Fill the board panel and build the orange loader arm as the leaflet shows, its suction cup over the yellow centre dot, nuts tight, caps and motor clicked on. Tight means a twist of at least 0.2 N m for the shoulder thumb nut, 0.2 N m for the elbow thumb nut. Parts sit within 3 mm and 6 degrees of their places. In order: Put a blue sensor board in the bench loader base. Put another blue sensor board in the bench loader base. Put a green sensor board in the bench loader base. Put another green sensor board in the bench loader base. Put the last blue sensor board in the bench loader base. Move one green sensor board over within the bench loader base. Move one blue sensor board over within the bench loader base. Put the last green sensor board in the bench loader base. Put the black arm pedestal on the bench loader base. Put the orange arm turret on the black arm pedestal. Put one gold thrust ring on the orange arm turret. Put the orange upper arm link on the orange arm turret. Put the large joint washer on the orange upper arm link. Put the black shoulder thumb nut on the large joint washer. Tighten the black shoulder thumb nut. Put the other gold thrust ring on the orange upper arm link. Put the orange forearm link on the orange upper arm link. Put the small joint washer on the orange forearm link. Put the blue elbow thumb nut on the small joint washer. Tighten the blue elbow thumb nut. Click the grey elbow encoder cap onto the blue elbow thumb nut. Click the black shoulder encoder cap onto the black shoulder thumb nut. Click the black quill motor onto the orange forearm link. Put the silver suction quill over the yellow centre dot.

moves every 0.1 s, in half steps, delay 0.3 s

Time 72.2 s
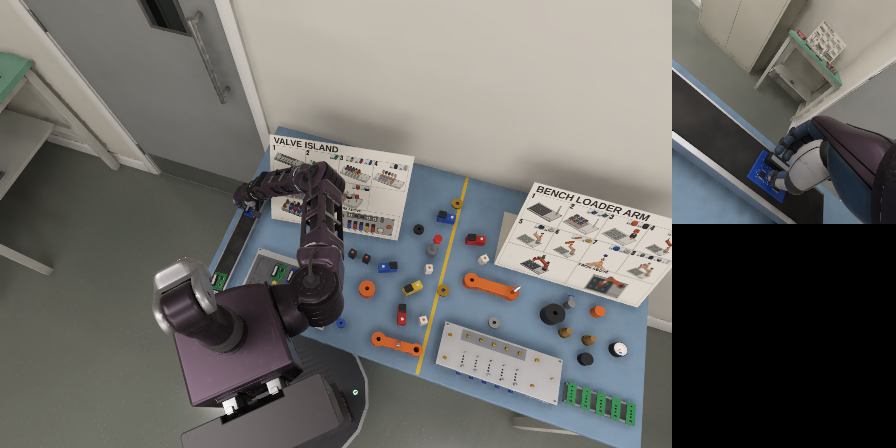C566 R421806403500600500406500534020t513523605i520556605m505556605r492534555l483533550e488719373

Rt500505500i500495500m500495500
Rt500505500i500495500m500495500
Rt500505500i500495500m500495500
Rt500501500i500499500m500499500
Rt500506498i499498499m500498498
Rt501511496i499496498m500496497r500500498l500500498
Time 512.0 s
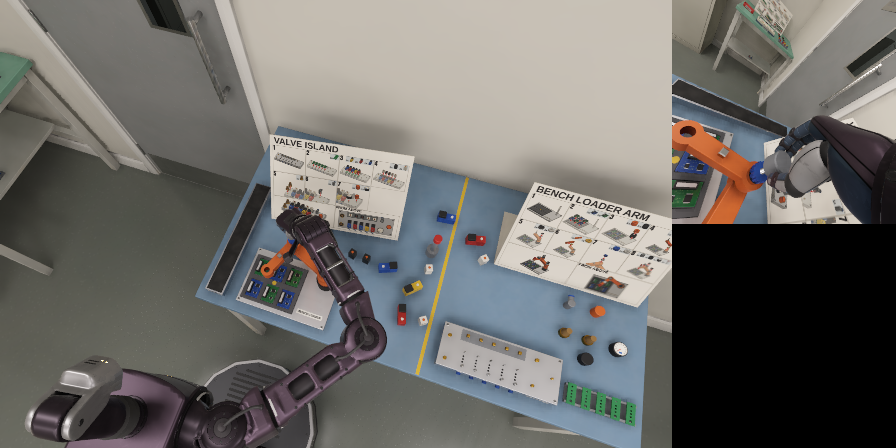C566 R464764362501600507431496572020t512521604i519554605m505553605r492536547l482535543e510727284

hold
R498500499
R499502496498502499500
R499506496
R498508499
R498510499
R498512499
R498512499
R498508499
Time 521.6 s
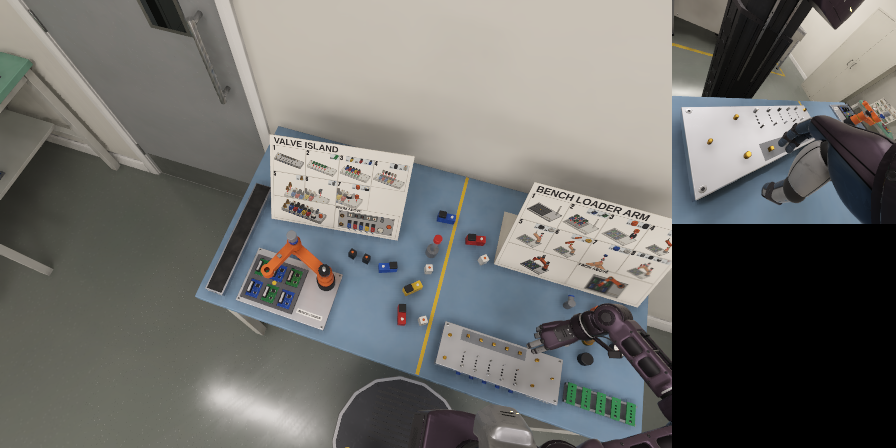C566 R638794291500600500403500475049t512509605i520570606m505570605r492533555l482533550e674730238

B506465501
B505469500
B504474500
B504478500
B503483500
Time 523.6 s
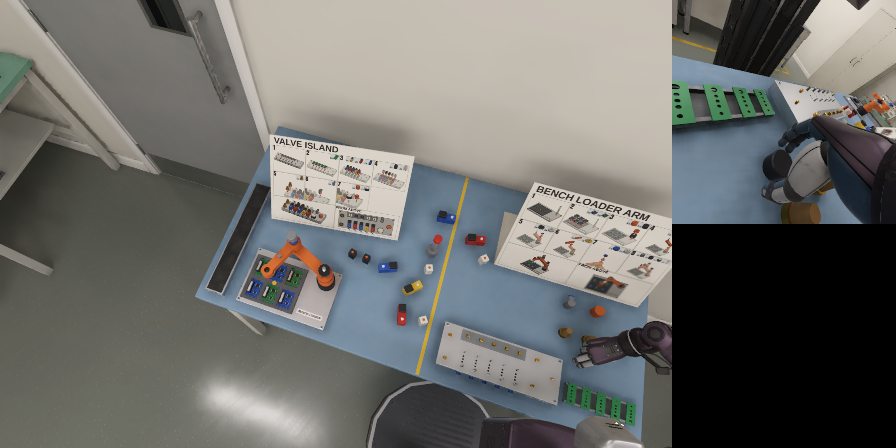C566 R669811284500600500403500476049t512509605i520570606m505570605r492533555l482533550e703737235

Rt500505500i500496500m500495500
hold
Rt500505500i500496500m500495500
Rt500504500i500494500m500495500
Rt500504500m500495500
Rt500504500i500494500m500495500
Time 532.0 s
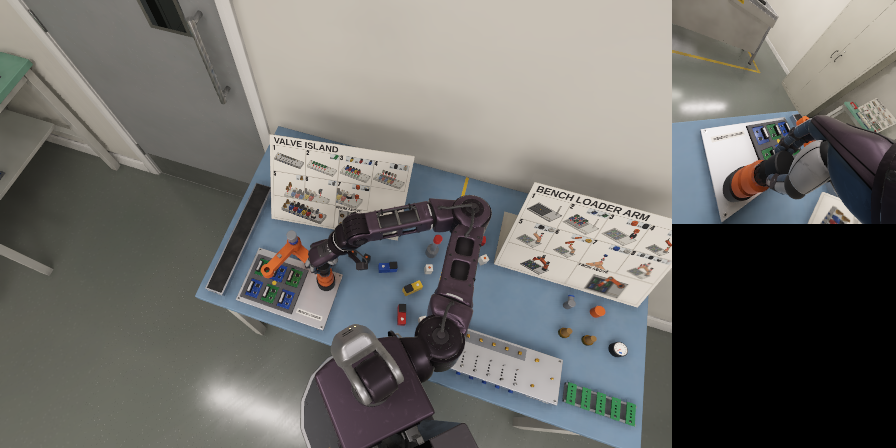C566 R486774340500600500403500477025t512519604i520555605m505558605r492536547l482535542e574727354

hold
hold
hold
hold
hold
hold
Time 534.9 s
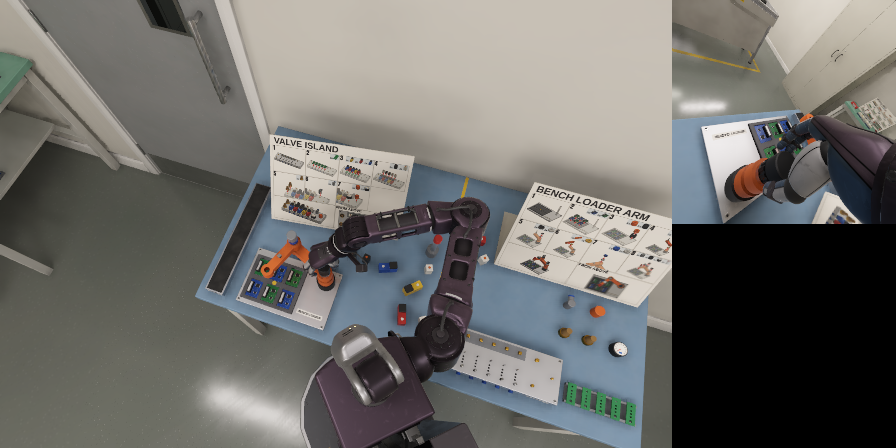C566 R486777340500600500403500477050t512507604i520569605m505570605r492535550l482534545e574729353

Rl500499503
hold
Rr500500502
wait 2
R499480498r500499501
R499462498
R499450496
R499450496
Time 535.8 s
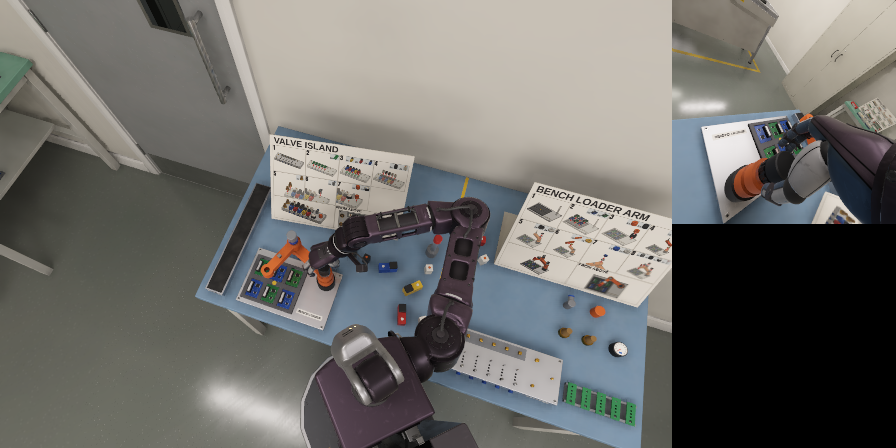C566 R486777340500600500403500477050t512508604i520570605m505570605r492534555l482532550e574729353

R498468499
hold
hold
R499502498
hold
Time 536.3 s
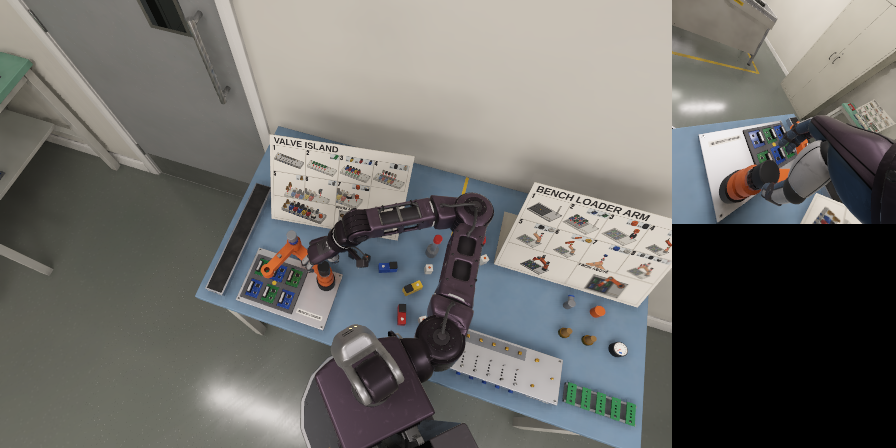C566 R486766340500600500403500477050t512508604i520570605m505570605r492533556l482532550e574724354

hold
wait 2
R499500504502502501500
R501502518505504503500
R506506534507506504500
R511510549512508505500
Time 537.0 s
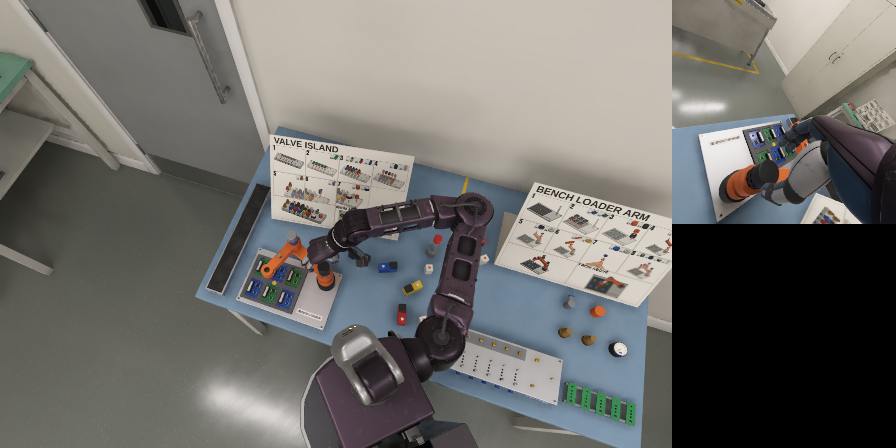C566 R486767340500600501403500477050t512508604i520570605m505570605r492533556l482532550e574724354

R518512566516510505500
R527514582523514506500e536520481
R542518596526516504500e547522475
R560524609532518501500e549522470
R583526623539520497500e556518464
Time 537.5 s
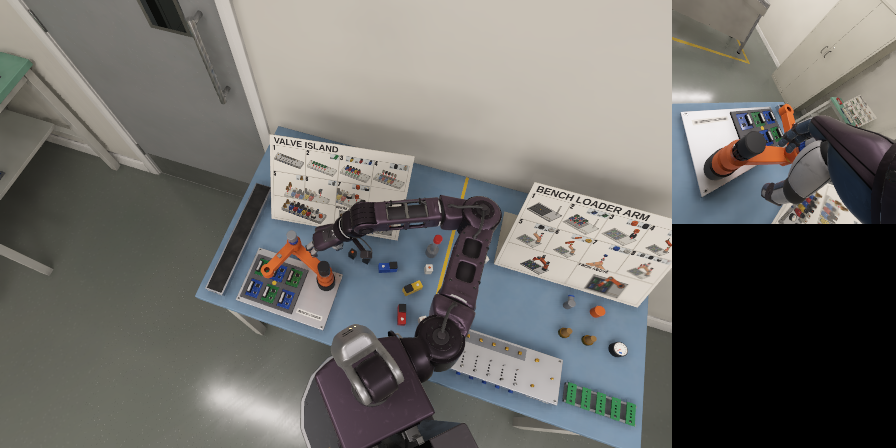C566 R490769355496599512401498485050t513508604i520570605m505570605r492533556l482532550e580726351

R609528630543522489500e561512459
R641528633547522482500e561506454
R673528629549522470500e565502447
R698526615552522459500e565500440
R705520588549516449500e558492443
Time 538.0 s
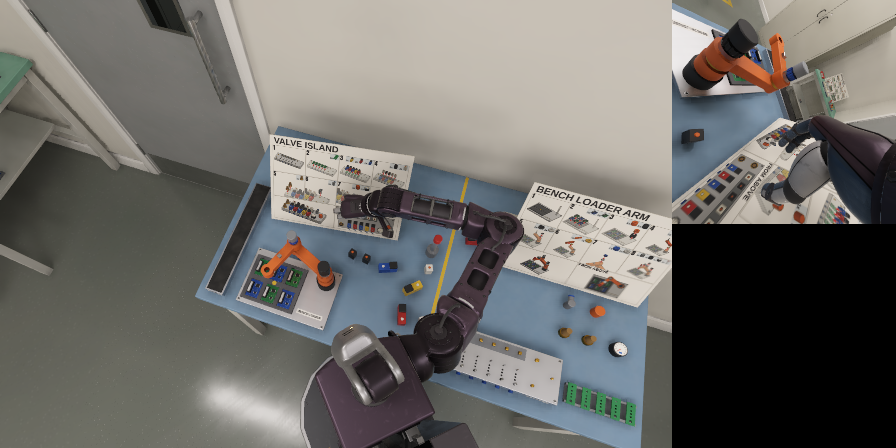C566 R514776388506590544400505503050t513508604i520570605m505570605r492533556l482532550e594730342

R696512561546510444500e552484444
R684502540542506439500e546480446
R668494522537500435500e537480451
R653482510533494429500e534474452
R649468501531488424500
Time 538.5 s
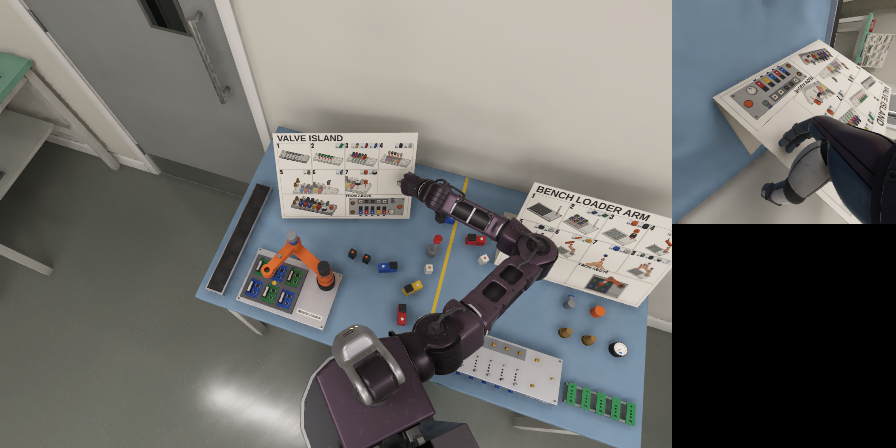C566 R566779410544553572412541523049t513508604i520570605m505570605r492533556l482532550e609727327

R636456494528484420500
R625444491524480415500
R604432491521472412500
R570422497518466415500e508444472
R513420521521460433500e498456499
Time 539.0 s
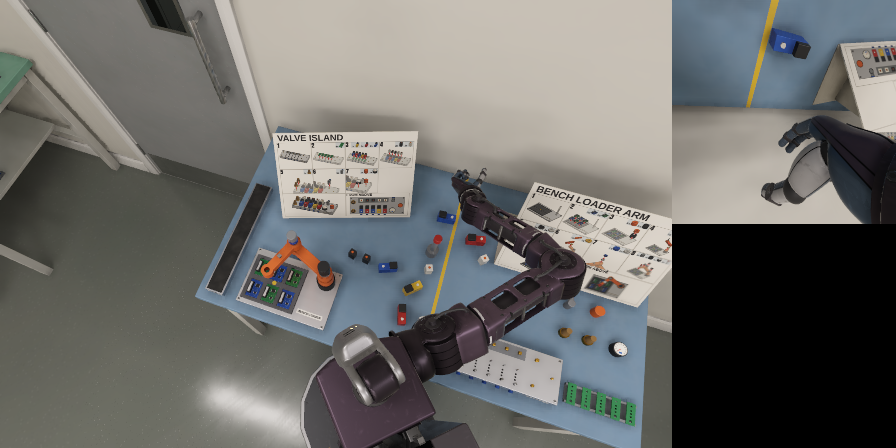C566 R603769412551497586451581531050t513508604i520570605m505570605r492533556l482532550e617718315

R445430552525462473500e490496522
R404446571528466517500e487538531
R401456568525474542500e489562533
R417458557522480552500e487566527
R440454543519484555500
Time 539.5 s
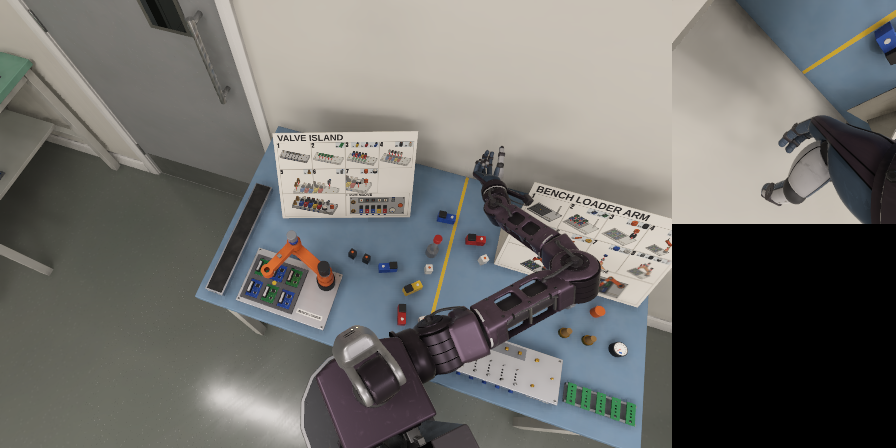C566 R604751418518464592478589539050t513508604i520570605m505570605r492533556l482532550e617711313

R466458533517488555500
R494464523514492554500e490558503
R523466514514498554500e490602486
R556452506519506557500e487610479
R591398497538514564500e478604484
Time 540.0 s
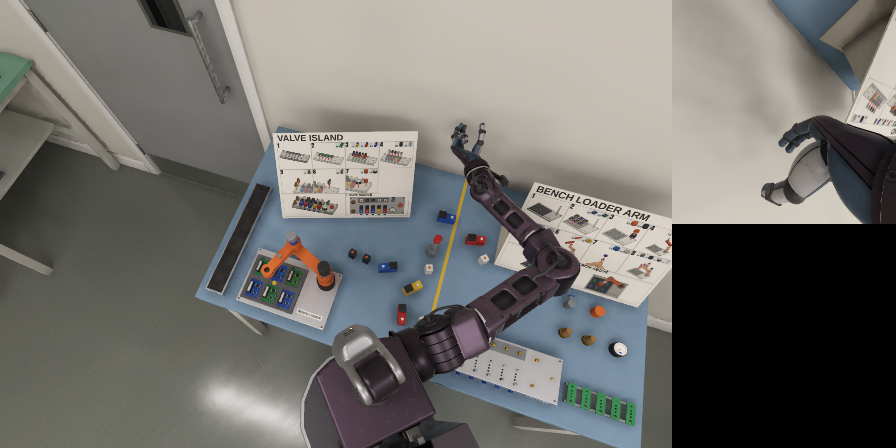C566 R589739431524457587434559547050t513508604i520570605m505570605r492533556l482532550e614727320

R612334476560522565500e463592503
R632294445578532570500e446584523
R660304407586538576500e429576542
R680356376585540581500e416568555
R685430358579540582500e405558565
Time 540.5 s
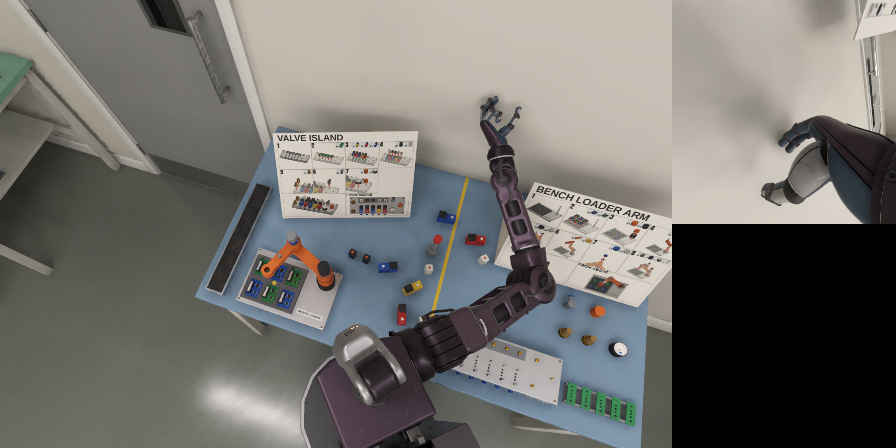C566 R610715429554451569423505564050t513508604i520570605m505570605r492533556l482532550e610746318

R675502353574540584500e394544570
R652568362565540585500e387526574
R617624383557536585500e385508575
R577666410550532587500e384490573
R533680442541530586500e389468569
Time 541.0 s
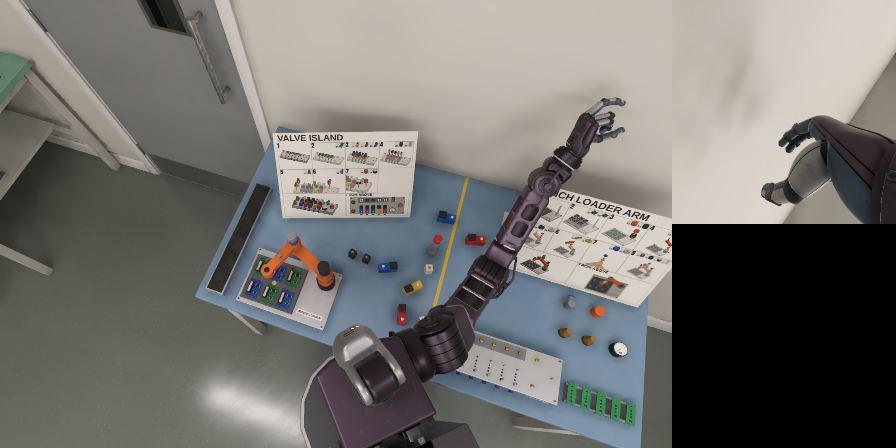C566 R661698392599487510483416552049t513508604i520570605m505570605r492533556l482532550e586762333

R496656472528528577500e405446565
R472610498516524566500e426428558
R462564514508518554500e447416552
R456536522502514549500e459410544
R451524525501510546500t501494501e465410536
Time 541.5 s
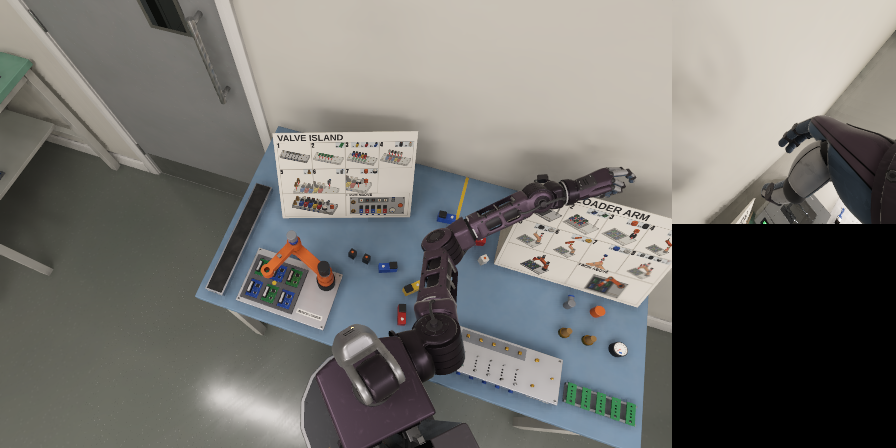C566 R669740379585552492552418522049t513508604i520570605m505570605r492533556l482532550e560754349

R449518530500506542500t502487502e473416527
R447510531500504540500t501481502e477418520
R447498531498500536500t501482501e481420514
R448486528499498532500t500496500e484418509
R449480524500496527500t500503500e485422507
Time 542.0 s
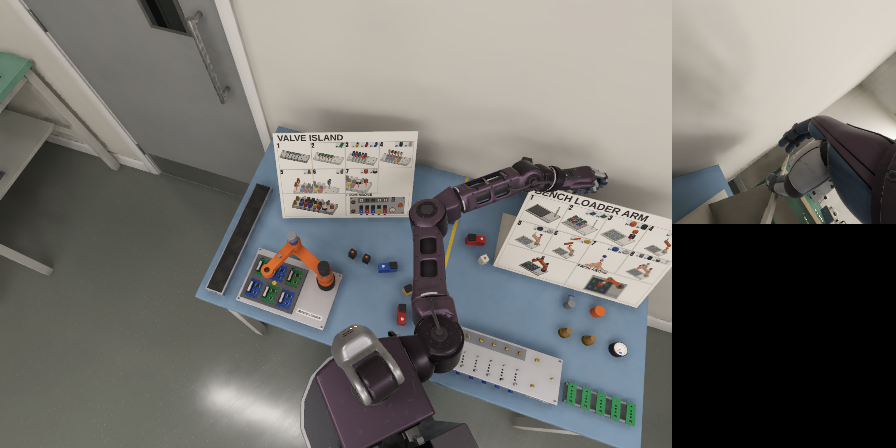C566 R656748386558580487581444516048t513510605i520570605m505570605r492533556l482532550e551732357

R451478523501496525500e485430500
R454476522501494523500e493434498
R460474519500494519500e494442495
R463474515499494517500e496452495
R466472512500496515500e498454494
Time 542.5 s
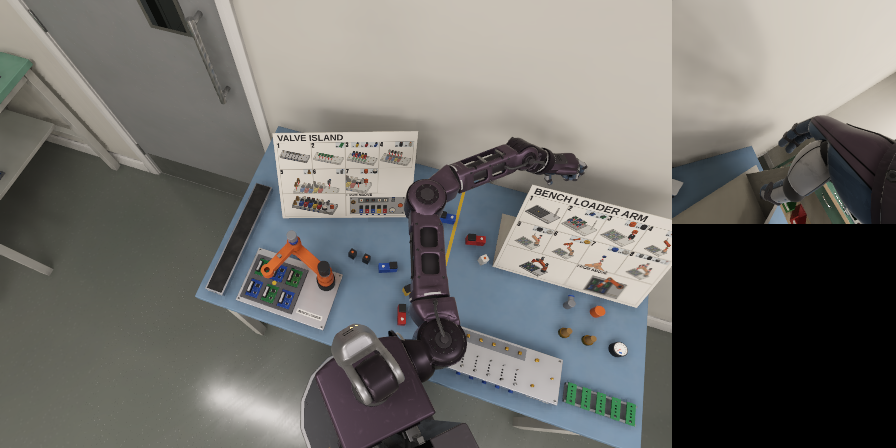C566 R643744393538592488592465519050t513508605i520570605m505570605r492533556l482532550e546713359

R471476509500496513500e500460494
R477478507501496510500e502466493
R481480506500496508500
R484484503500496506500
R490490501
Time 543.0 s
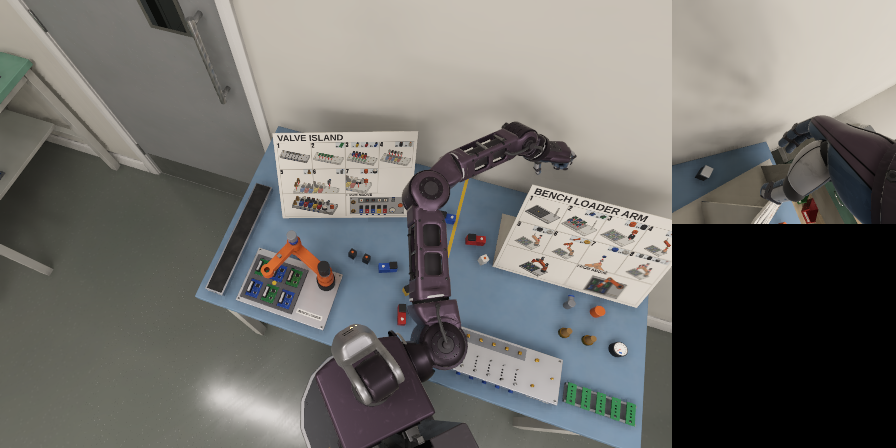C566 R635738397527596489594476524050t513508605i520570605m505570605r492533556l482532550e545702357

R494494500
hold
hold
hold
hold
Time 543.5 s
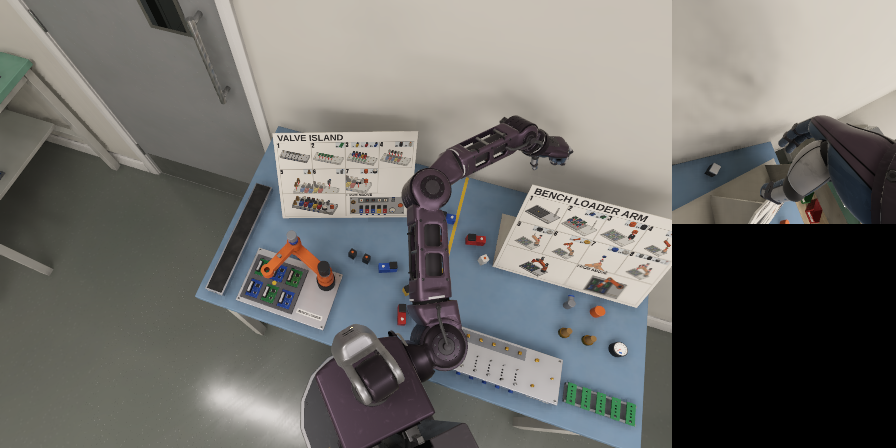C566 R632736398524596489594479525050t513508605i520570605m505570605r492533556l482532550e544699356

hold
R498498494
hold
R499498496
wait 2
B503499498
B512494491
B522488483
B527486479
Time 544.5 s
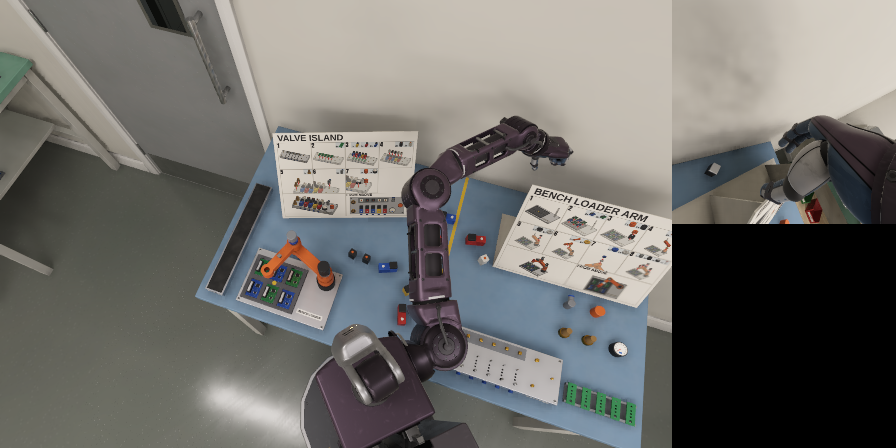C566 R633736397524596489594479525050t513508605i520570605m505570605r492533556l482532550e545699357

B521490484
hold
hold
hold
hold
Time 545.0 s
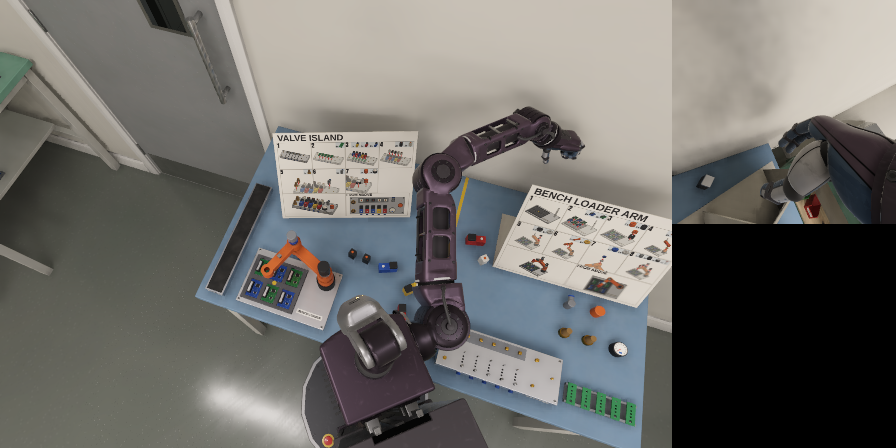C566 R642738404523596487596479520050t513508605i520570605m505570605r492533556l482532550e551699366

hold
hold
hold
hold
hold
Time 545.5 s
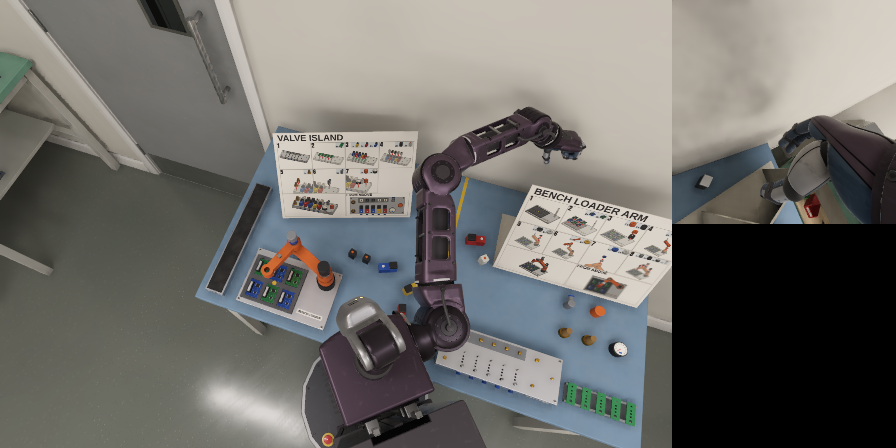C566 R641736402524596488596479520050t513508605i520570605m505570605r492533556l482532550e551699366

hold
R504516513t499502500i500497500m500496500
R508534527t499503500
R511556530i500497500m500497500
R509566522t500503500
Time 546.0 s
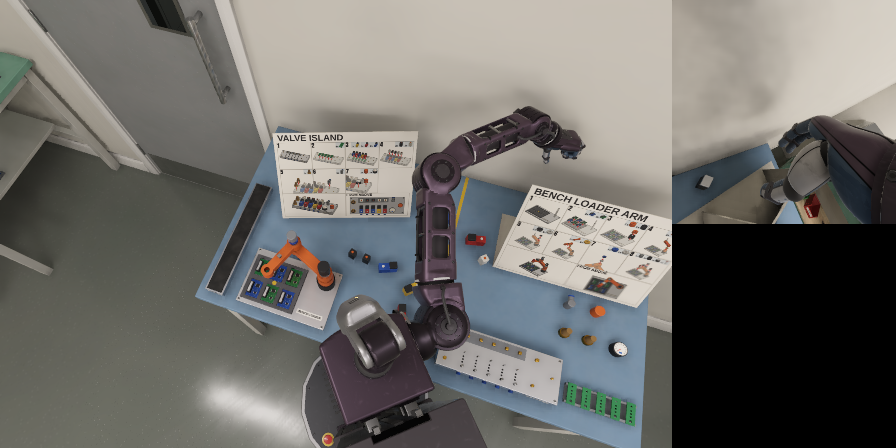C566 R641736402524596488596479520050t513508605i520570605m505570605r492533556l482532550e551699366

R503568510t501505499i500497499m500497499r500500499
R498566501t500501500i500499500m500500499r500501500e503538503
R498562499m500501500e502534501
R498562499e502534499
R499562498i500501500
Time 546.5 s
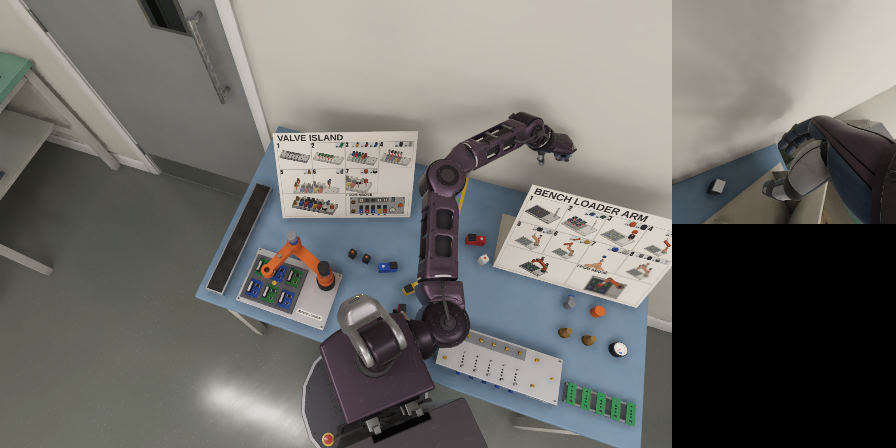C566 R643752408524596487596479520040t513513605i520565605m505565605r492533555l482532550e556712368

R499560496
R499548496
R499532496
R499516496
hold
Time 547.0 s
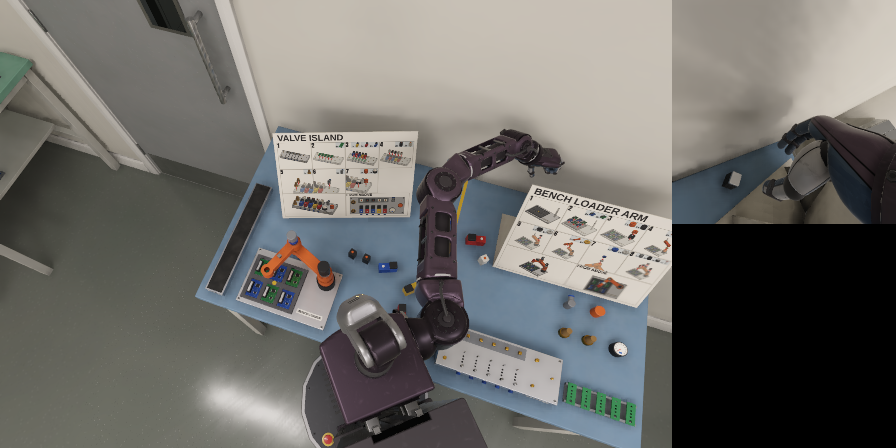C566 R643767408524596488596479520043t512512605i520567605m505567605r492534556l482532550e556720368

hold
hold
R497502497
R498512499e502512499
R499528498e504526499
R499540498e504542499
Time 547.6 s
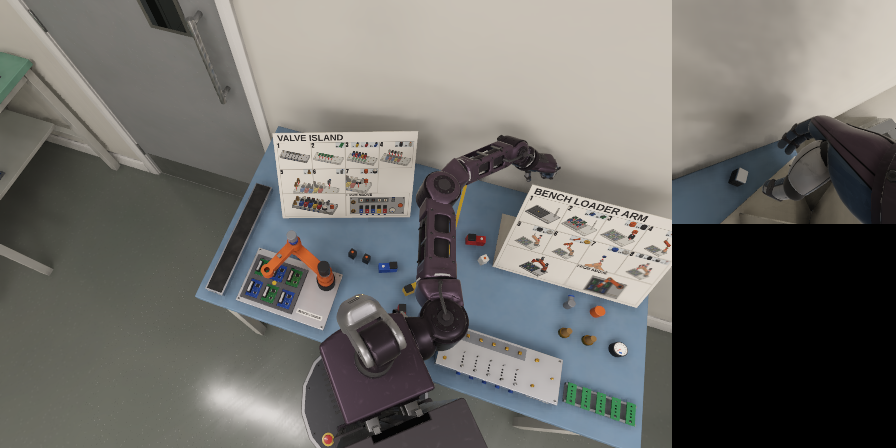C566 R643771408524596488596479520043t512512605i520567605m505567605r492534556l482532550e556723368

R499546498e504546499
R497550497e502550499
R499548496e502550499
R499546498e502550499
R499542498e504548499
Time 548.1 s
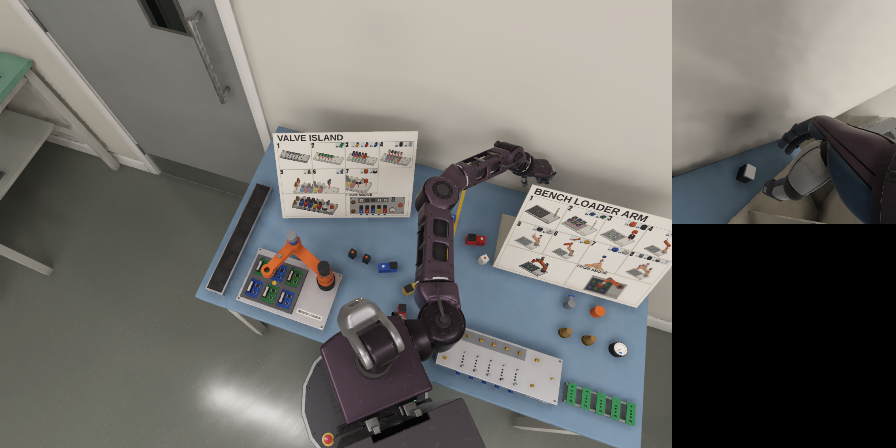C566 R643781408524596488596479520043t512512605i520567605m505567605r492534556l482532550e557733368

R499536498e502540499
R497538497e501540502
R499540496e502544499
R499534498e502540499
R499520498e502526499
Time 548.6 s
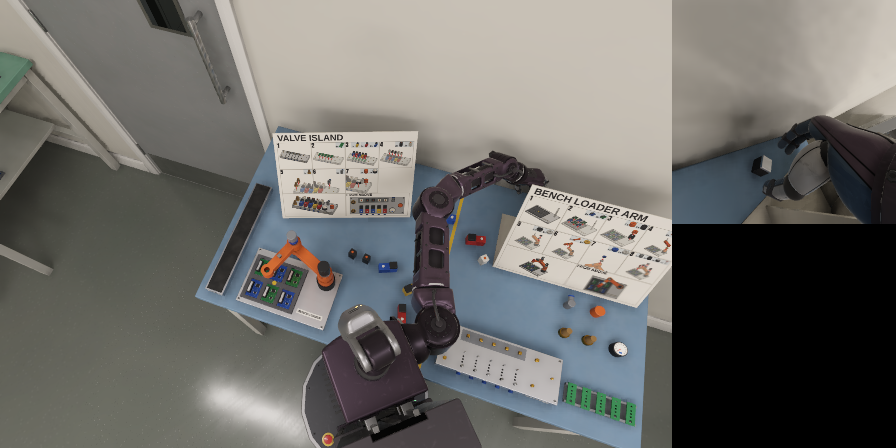C566 R643792408524596488596479520043t512512605i520567605m505567605r492534556l482532550e557742368

Re502510499
hold
hold
hold
hold
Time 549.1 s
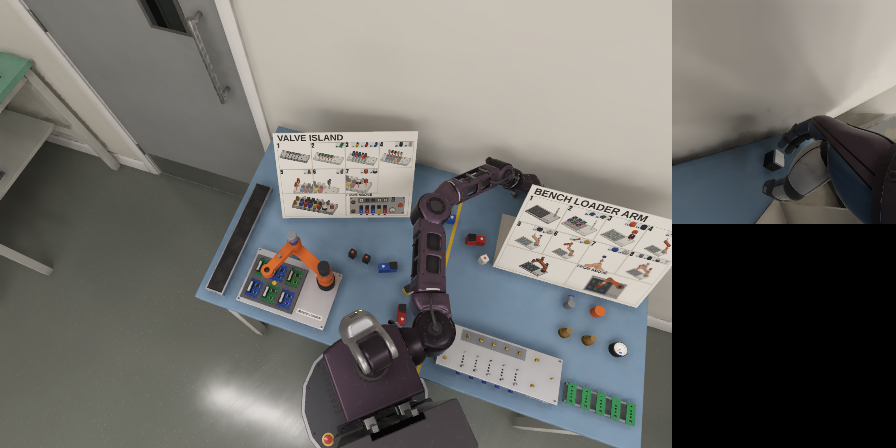C566 R643799408524596488596479520043t512512605i520567605m505567605r492534556l482532550e557750368

R517506493500496500500
R535514485502494501500
R554522479502492501500
R562528477502490499500
R549536481500490500500
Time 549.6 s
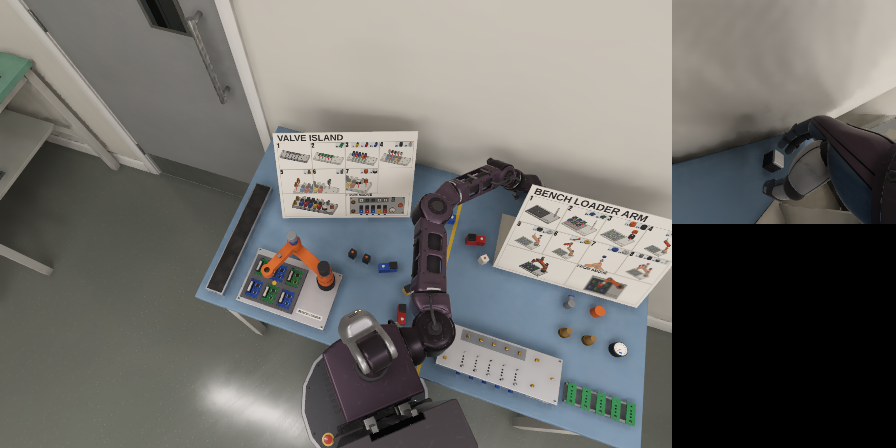C566 R645800407524596488595479522043t512512605i520567605m505567605r492534556l482532550e558750368

R530542489
R513536494
R503526495
R499512496
hold
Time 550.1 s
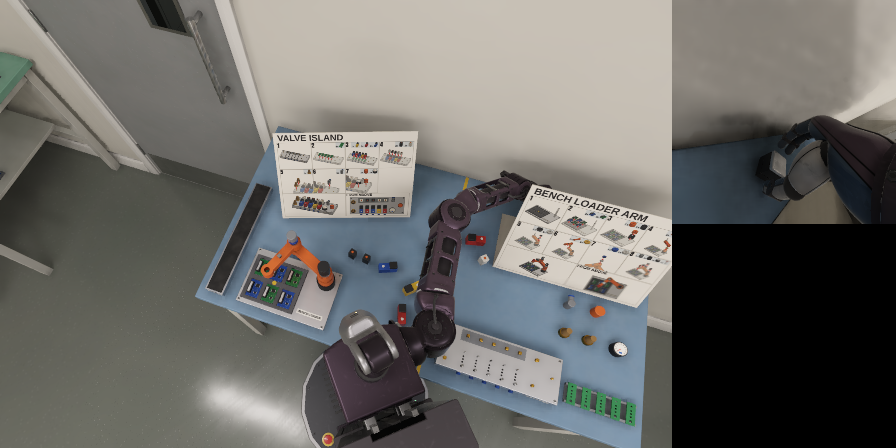C566 R657810404524597490594480527043t512512605i520567605m505567605r492534556l482532550e570755365

hold
R498498499
hold
Rt500505499i500495500m500495500
hold
Rt500505500i500495500m500495500
Rt500504500i500495500m500495500
Rt500504500i500495500m500495500
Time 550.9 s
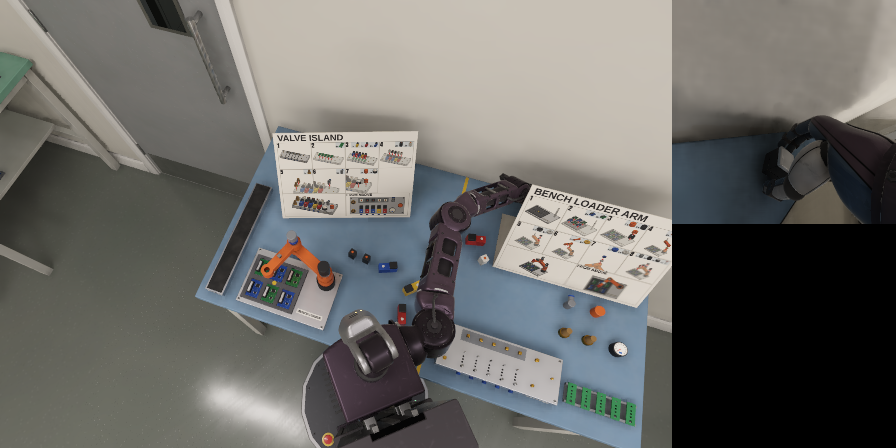C566 R657811404524597490594480527041t512512605i520566605m505566605r492534556l482532550e570756365

Rt500504500i500495500m500495500
Rt500504500i500495500m500495500
Rt500499500i500495500m500499500
Ri500495500
Rt500507499i500498499m500496499
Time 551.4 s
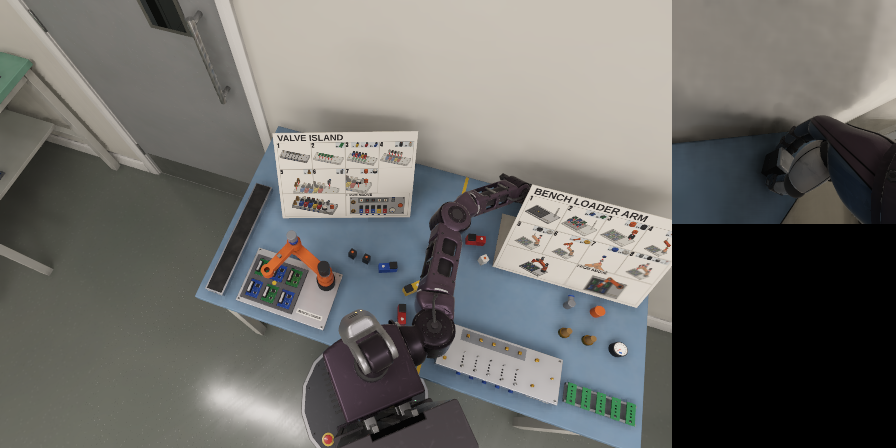C566 R657811404524597490594480527026t513519604i520558605m505558605r492534556l482532550e570756365

Rt502519496i499494498m500491497r500500498l501501499
Rt503527491i498490496m500488495l501501498
Rt503528490i498488496m499487495r500500497
Ri498486496m499486495l501500498
Ri498486495m499486494r500500498l500500498
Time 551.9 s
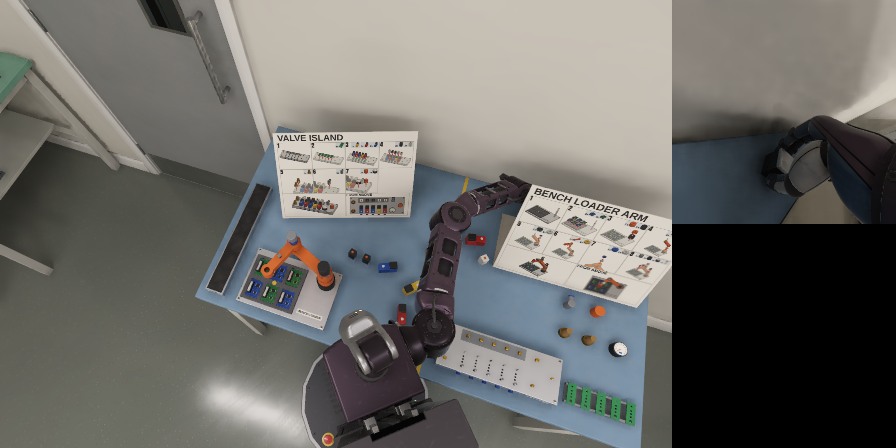C566 R657811404524597490594480527022t513521605i520554605m505556605r492534555l482533549e570756365

Rr500500498
Rr500500498l500500498
R499496498
R498480499r500500498l500501498
R494460500
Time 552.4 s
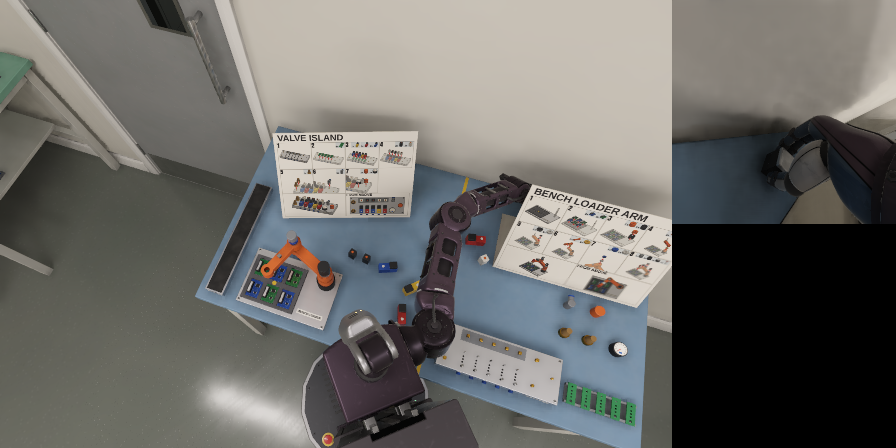C566 R657811404524597490594480528021t513522605i519554605m505556605r492534551l482533546e570756365

R473452506
R450452513m500487495r500501498l500501499
R432454518e441462514
R432452518e440464510
R452436513
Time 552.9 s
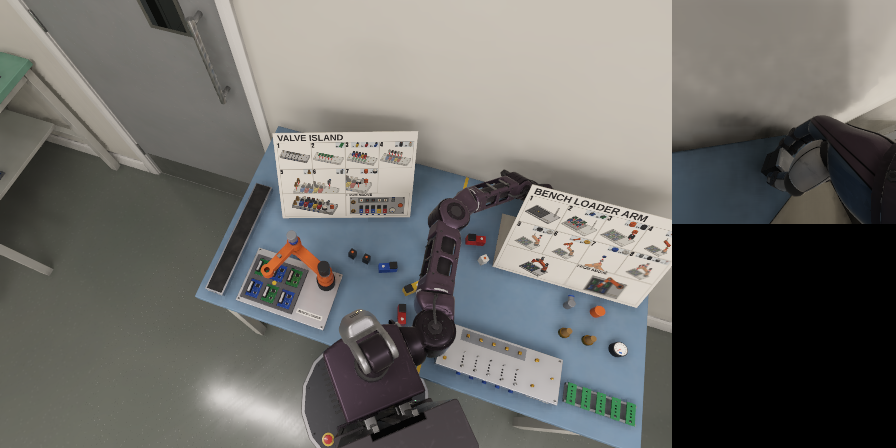C566 R655805404524597490594480527021t513521605i519554605m505556605r492534549l482534544e567752366

R478422503i499487496r499501499l500500499
R493422498
R499430496
R499448498
R499464498
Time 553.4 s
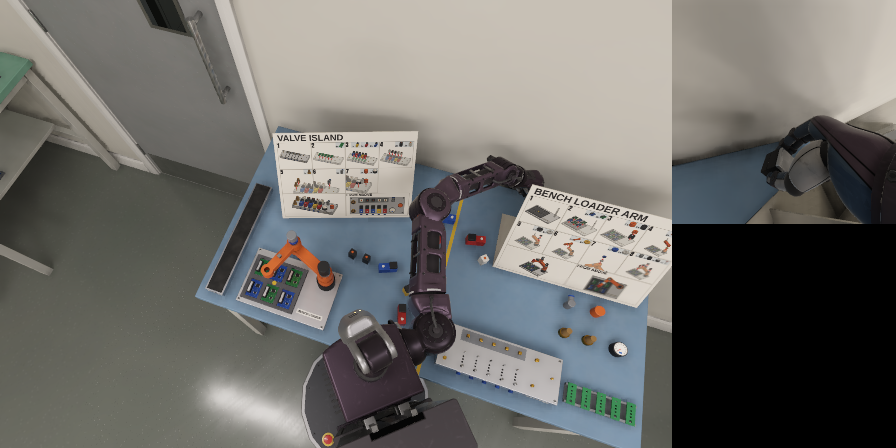C566 R643791408524597491594479528021t513521605i520554605m506556605r492535548l482535543e555742368

R499482498
R499492496
hold
hold
R498498499
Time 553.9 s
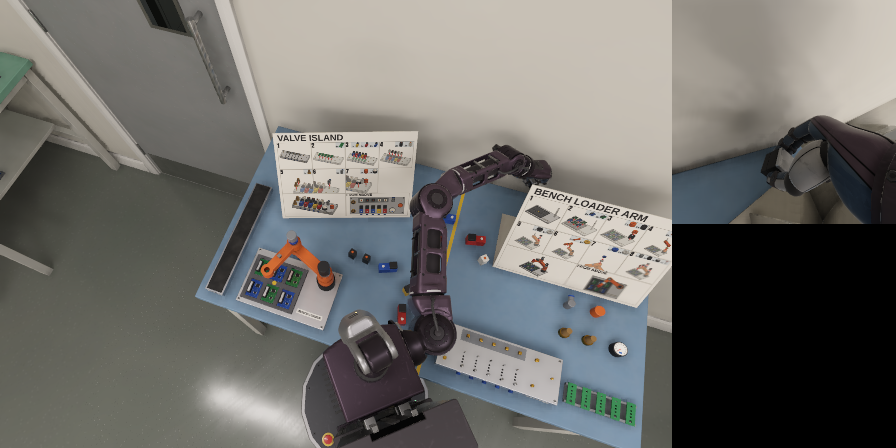C566 R643779408524597490594480528021t513521605i521554605m506556605r491536547l481535542e554736367

R498496499e504492499
R499490498e503484497
R499480496e504478499
R499470496e502474499
R499460496e502466499
R499452498e502460499
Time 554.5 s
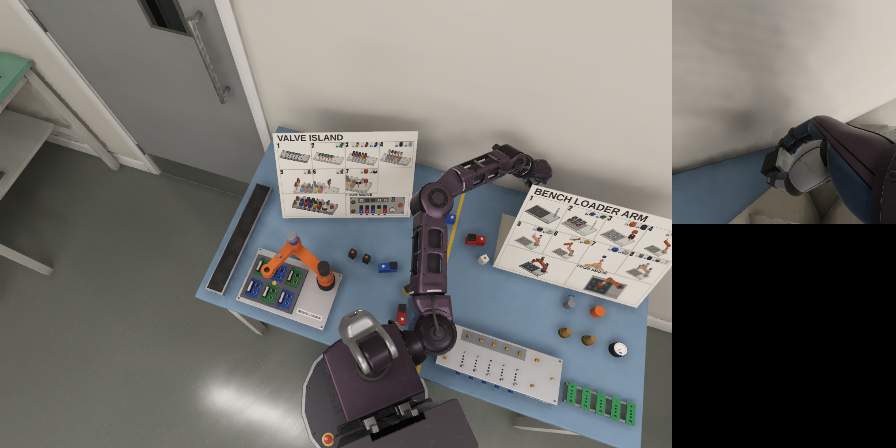C566 R643778408524597490594480527021t513521605i521554605m506556605r491536547l481535542e555733367

R498442499e502452499
R497446497e502452499
R499452496e502456499
R499454498e504456499
R499456498e504458499
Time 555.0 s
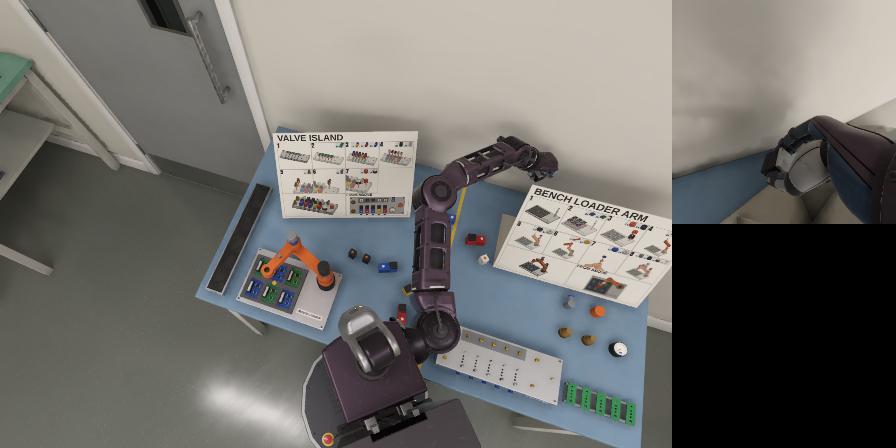C566 R643768408524597490594480528021t513521605i521554605m506556605r491536547l481535542e554724367

R499458496e502462499
R499460496e502462499
R497458497e502462501
R498456499e502460499
R499456498e502458499
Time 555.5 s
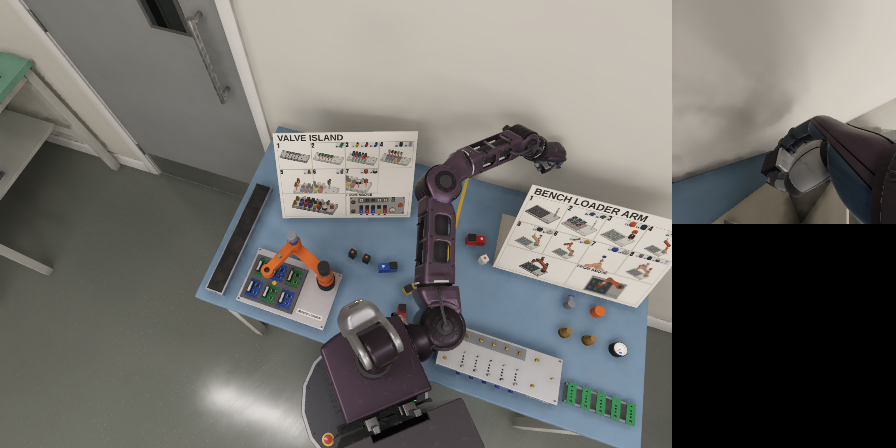C566 R643755408524597490594480527021t513521605i521554605m506556605r491536547l481535542e554711367

R499454496e502456499
R499452496e502456499
R497450497e502454499
R498454499m498487495e502458499
R499452498t503527489e502456499
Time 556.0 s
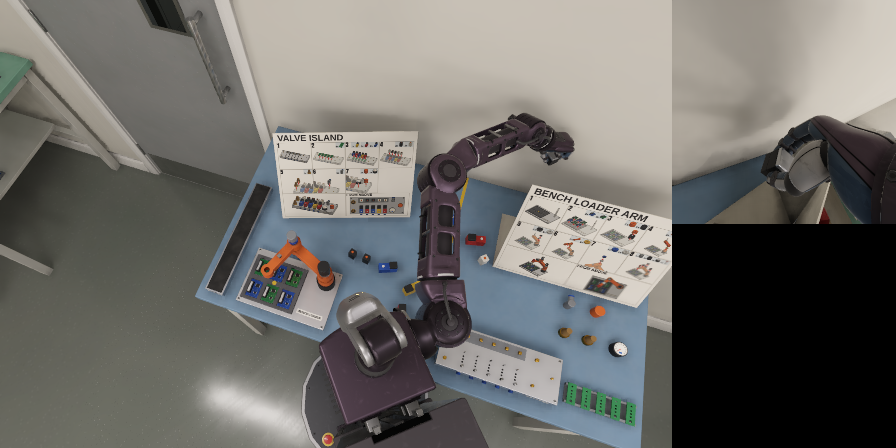C566 R643746408524597490594480527021t513521605i521554605m506556605r491536547l481535542e554702367

R499450496e504454499
R499458496e502460499
R497456497e502460499
R499456498e502460501
R499456496e502458499
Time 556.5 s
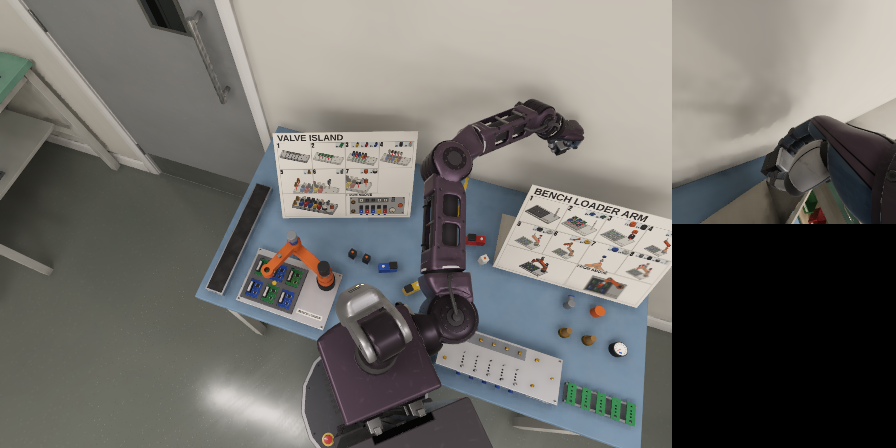C566 R643732408524597490594480527021t513522604i520554605m505556605r491536547l481535542e554688367

R499454496e502456499
R497454497e502454499
R497460497e502460501
R499470496e502468499
R499482498
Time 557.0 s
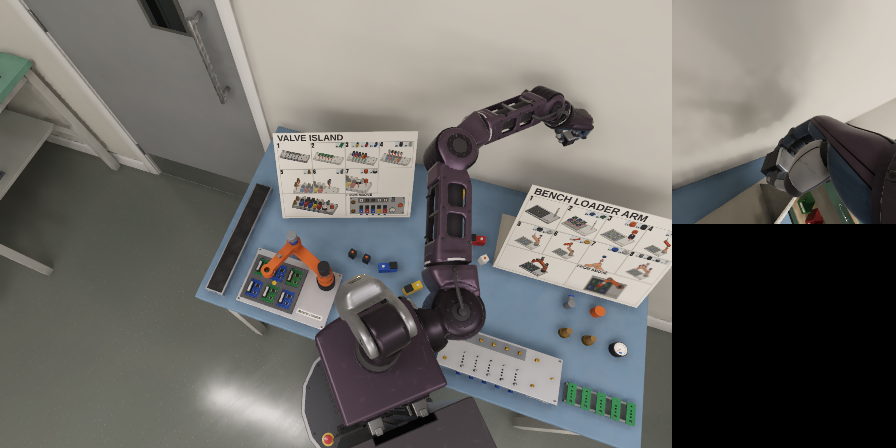C566 R643721408524597490594480527021t513522604i520554605m505556605r491536547l481535542e554677367

hold
hold
hold
hold
R484496476
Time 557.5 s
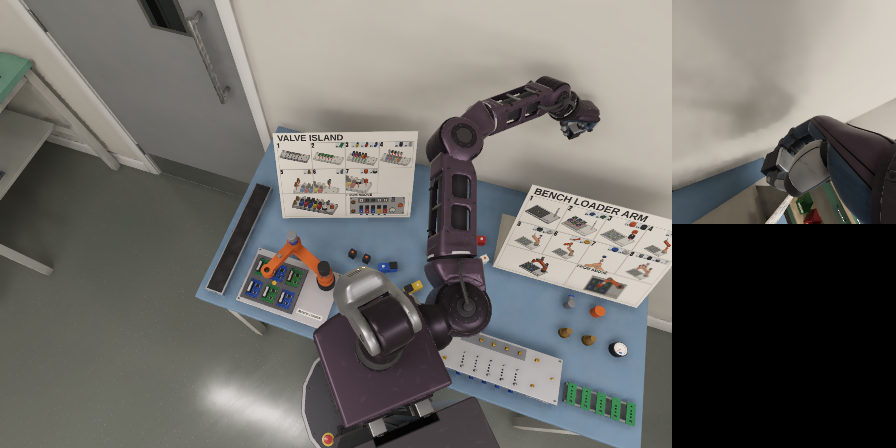C566 R643717408524597490594480527021t513522604i520554605m505556605r491536547l481535542e554673367

R470496455
R450496432
R439496416e432438483
R435496405
R435498403t501527490i498486495
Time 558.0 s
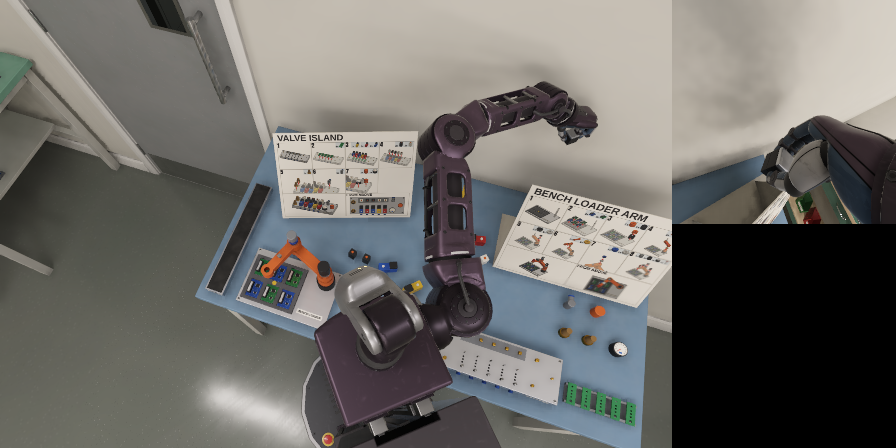C566 R638717401524597491594479528021t514522604i520554605m505556605r491536547l481535542e546667366

R435500405
R437500408
R443498417
R454498430
R466498450
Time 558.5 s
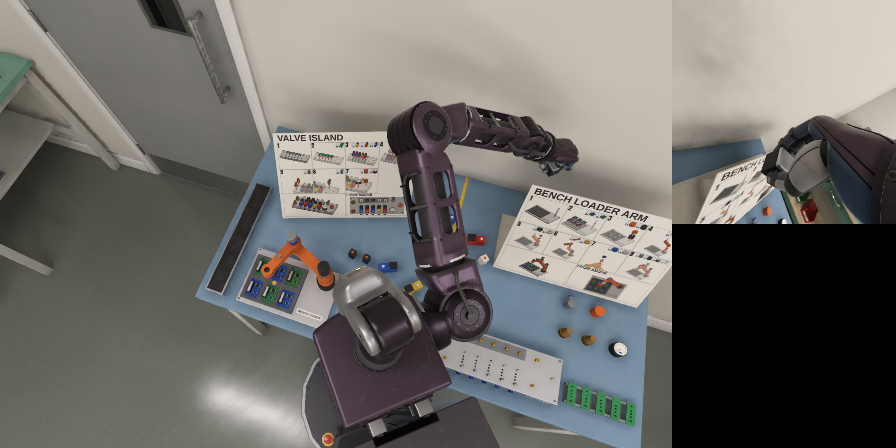C566 R623717380524597491594479528021t513522604i521554605m505556605r491536547l481535542e534651359

R477500467
R488500483
hold
hold
hold
